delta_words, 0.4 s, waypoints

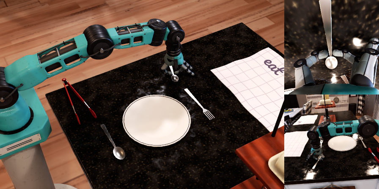R 116 1106 1212, 5 100 1, 99 -5 15, 8, tips 0 -15 107, 19 80 114, 0 8 109, -19 79 115. Camera 1106, -1 71 70, 100 2 0

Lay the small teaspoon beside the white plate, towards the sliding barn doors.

R up 5 away 1 tipaway 0 close 8t500504499i500494504m500495498r500498501
